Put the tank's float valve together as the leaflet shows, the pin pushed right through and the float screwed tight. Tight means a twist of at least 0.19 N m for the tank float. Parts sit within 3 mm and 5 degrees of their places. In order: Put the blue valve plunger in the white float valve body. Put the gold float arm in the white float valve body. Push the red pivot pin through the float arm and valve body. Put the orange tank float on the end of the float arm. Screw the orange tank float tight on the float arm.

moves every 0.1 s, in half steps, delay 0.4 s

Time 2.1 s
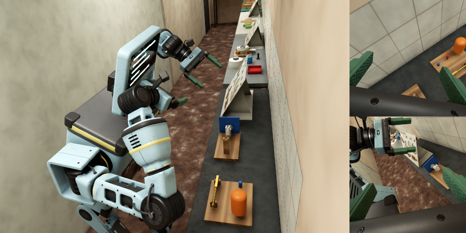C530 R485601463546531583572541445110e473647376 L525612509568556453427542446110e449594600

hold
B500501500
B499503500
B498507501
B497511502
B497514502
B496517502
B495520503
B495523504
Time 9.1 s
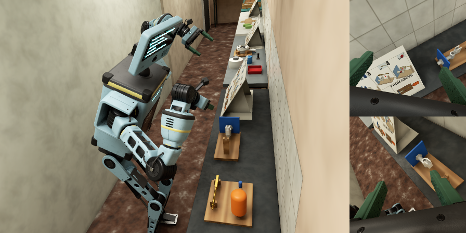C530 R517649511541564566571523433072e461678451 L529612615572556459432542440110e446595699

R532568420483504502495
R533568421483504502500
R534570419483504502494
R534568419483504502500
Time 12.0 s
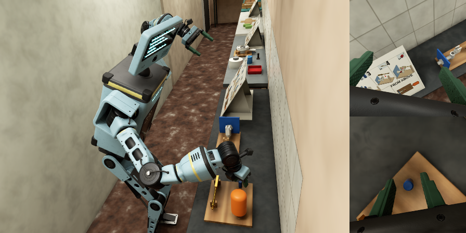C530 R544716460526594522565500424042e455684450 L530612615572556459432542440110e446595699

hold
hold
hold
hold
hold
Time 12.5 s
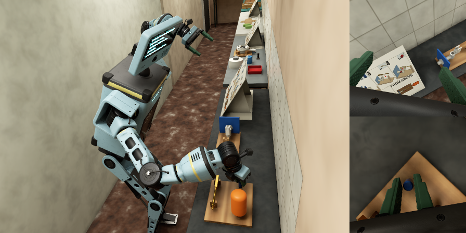C530 R544716460526594522565500424015e455684450 L530612615572556459432542440110e446595699

R500474500
R501448502
R499430512500498500500
R499428528500492500500e523480506
R500438556500484500500
R501452583500478500500
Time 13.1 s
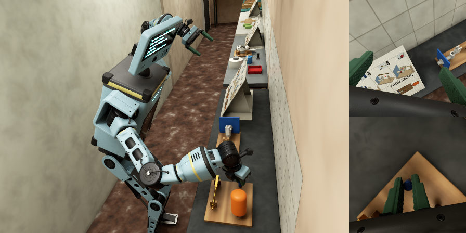C530 R544712460526594522565500424015e456682449 L530612615572556459432542440110e446595699

R499462598500476500500e532478513
R499464600501476502500e532472513
R498464598500474500500e535468515
R499466600500474500500e538470521
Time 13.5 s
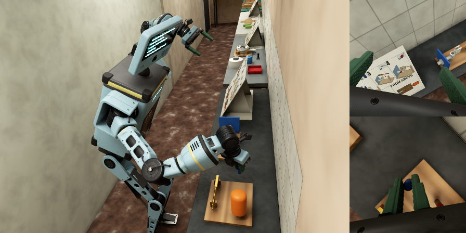C530 R544698470525594524571500430015e462679451 L529612615572556459432542440110e446594699

R499468600500476500500e539468522
R499472602500478500500e541474530
R501480601500480500500e544484540
R502486603501480502500
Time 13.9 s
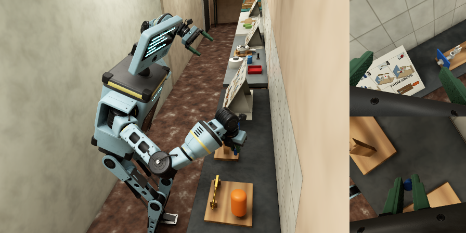C530 R544690491519594528583499445015e469672455 L529612615572556459432542440110e446594699

R502494603501484502500
R503496605502486499500
R503498605502486499500
R505502599500486500500
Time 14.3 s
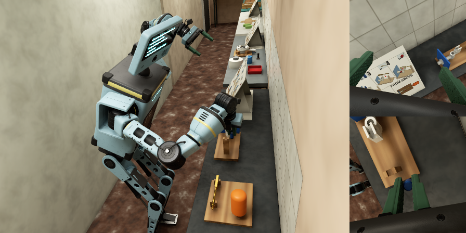C530 R544685514514594530591500459015e479668463 L529612615572556459432542440110e446594699

R504516584499488498500
R503530562501492497500
R501540531
R499542507
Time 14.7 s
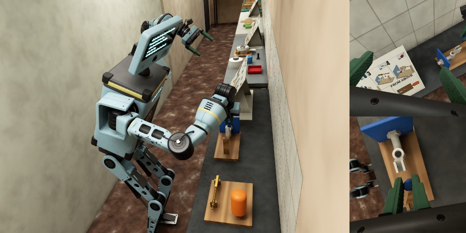C530 R545684537510594533595500470015e488667477 L529612615572556459432542440110e446594699

R499526498
hold
hold
R500500500
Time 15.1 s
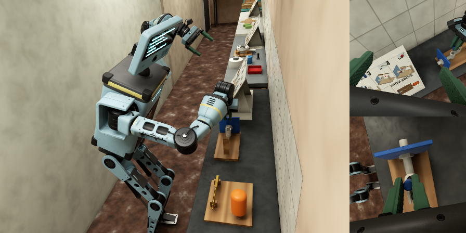C530 R545691548509594533597499475015e489670481 L530612615572556459432542440110e446594699

R500502500
R502512499501500502500
R504524498
R502526499
R500520500
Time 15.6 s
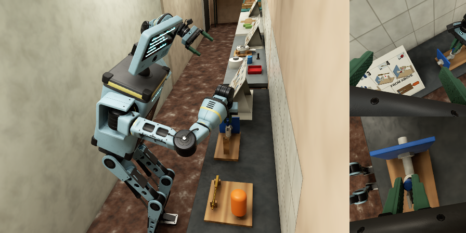C530 R545693548509594533597499475015e489671481 L529612615572556459432542440110e446594699

R500516500
R500516500
R500518500
R500516500
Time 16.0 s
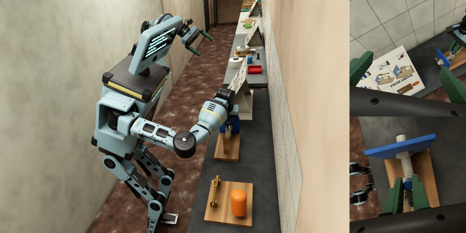C530 R546698548509594533597500475015e488673481 L530612615572556459432542440110e446594699

hold
R500502500
hold
hold
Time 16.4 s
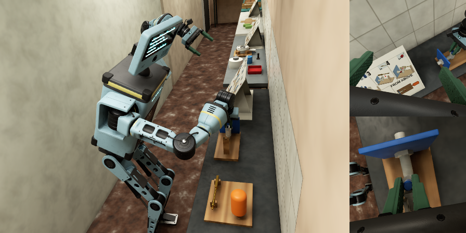C530 R546701548509594533597500474015e488675481 L529612615572556459432542440110e446594699

R500500500500500500515
hold
hold
hold
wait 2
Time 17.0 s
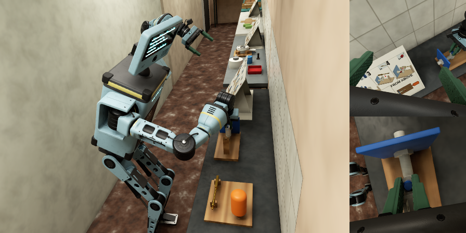C530 R546702548509594534597500475027e488675481 L530612615572556459432542440110e446594699

R501476497
R499450494500500500504
R492438477503500501500
R486442456506500499500
R478462428512500498500e465508442
R472482408516500496500
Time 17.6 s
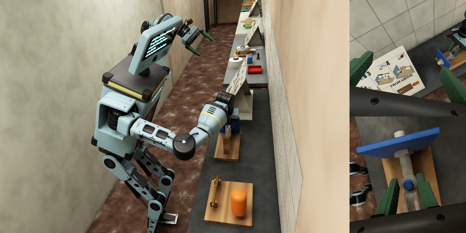C530 R546698547509594533597500474030e488673480 L530612615572556459432542440110e446594699

R470492400518500495500
R470492400518498495504
R470496400517498498500
R470500400513500500500
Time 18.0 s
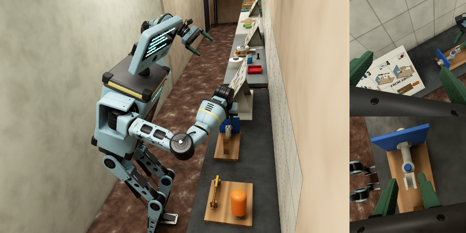C530 R542688536510591540597500474034e481673468 L530612615572556459432542440110e446594699

R469506399511500499500
R468512401508500498500
R470518400506500499500
R470522400
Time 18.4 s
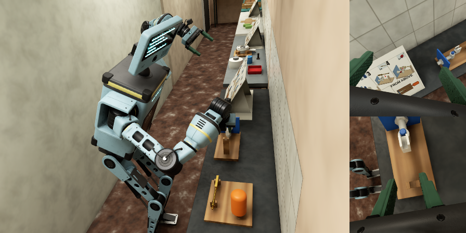C530 R535686513513585551597500475038e466676453 L529612615572556459432542440110e446594699

R470526400500500500503
R470528400
R468528401500500500495
R468530401
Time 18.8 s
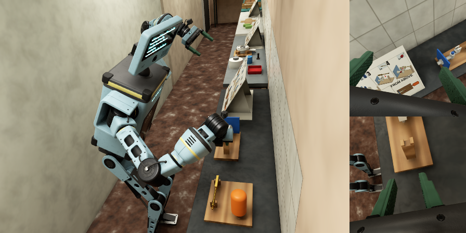C530 R528689491514582556597500475038e451677444 L529612615572556459432542440110e446594699

R469530403
R472534408
R482540440
R491544475
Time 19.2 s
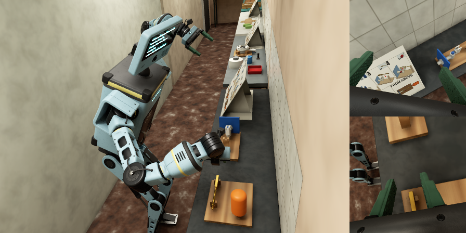C530 R521695469515582556597500475036e439675439 L529612615572556459432542440110e446594699

R497530495
hold
hold
hold
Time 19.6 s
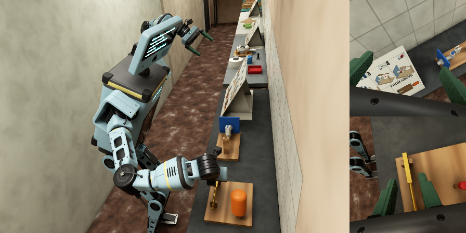C530 R516703453515581556597500475036e434676438 L529612614572556459432542440110e446594699

R503514505
R503530510498500501500
R502534512
R503530510
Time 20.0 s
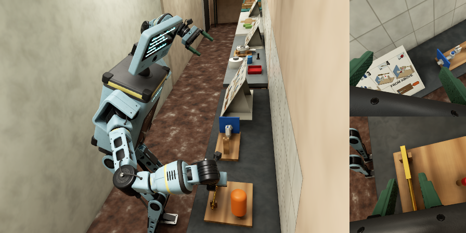C530 R515706453514582556597500475036e434676438 L529612615572556459432542440110e446594699

R503528510
R502524508
R500514504
hold
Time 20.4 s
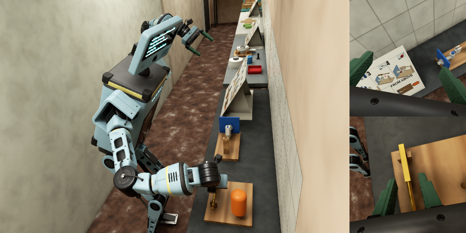C530 R516712455514582555597500475036e434678438 L530612615572556459432542440110e446594699

hold
R500498500500500500464
hold
hold
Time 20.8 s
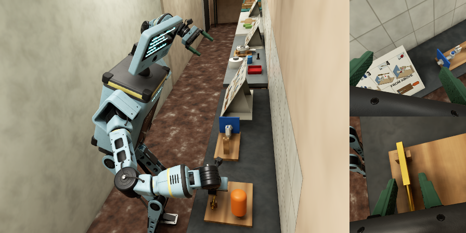C530 R516716456514582555597500475036e433680439 L530612615572556459432542440110e446594699

hold
hold
hold
hold
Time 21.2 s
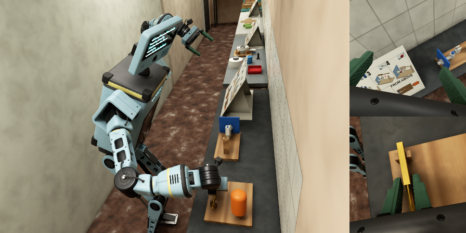C530 R516715456514582555597500475010e433680439 L530612615572556459432542440110e446594699

hold
R500478500
R501454502
R506438511
R510436527
R517444554
R525456577
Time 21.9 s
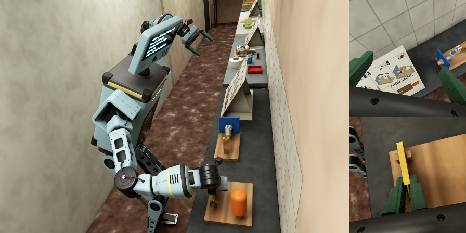C530 R516712456514582555597500475009e434678438 L530612615572556459432542440110e446594699

R528464587
R529464589
R529464589
R529468589
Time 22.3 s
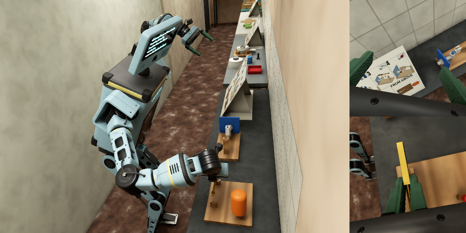C530 R518701462514582555597500475009e437676438 L529612615572556459432542440110e446594699

R527474590
R529478593
R531482592
R531488592
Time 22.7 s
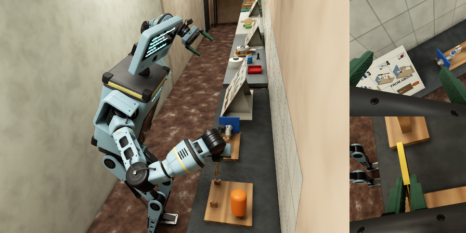C530 R526692484514582555597500475009e450677444 L530612615572556459432542440110e446594699

R530494595
R529496593
R531498592
R529500589
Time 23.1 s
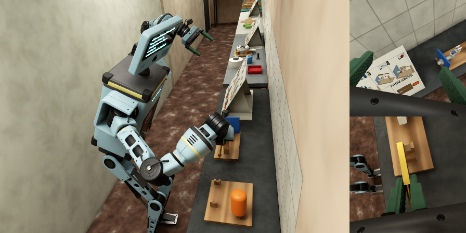C530 R532688504514582555597501475009e462678451 L530612615572556459432542440110e446594699

R519512567
R512522539
R504518516
R500506504500500500500
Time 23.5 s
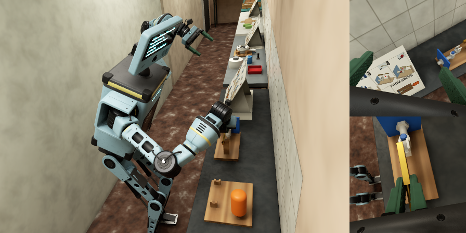C530 R538688523514582555597501475009e471678459 L530612615572556459432542440110e446594699

R500500500
hold
hold
R500506500
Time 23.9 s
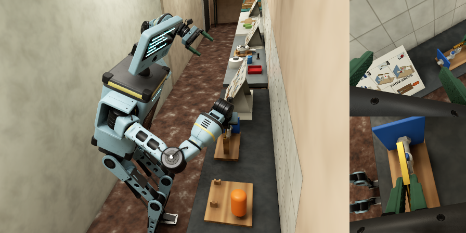C530 R542691533514582555597501475009e476680465 L530612615572556459432542440110e446594699

R501512502499500498500
R501514502
R500510500
R499506498
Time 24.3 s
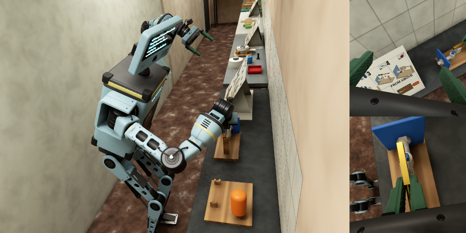C530 R542692533514582555597500475009e476680465 L530612615572556459432542440110e446594699

R500504500
R500502500
R498500501
R498500501
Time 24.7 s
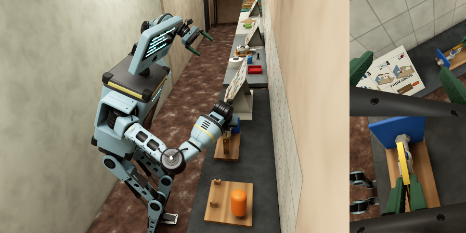C530 R542694533515582555597500475009e475681465 L530612615572556459432542440110e446594699

R500502500
hold
hold
R500500500
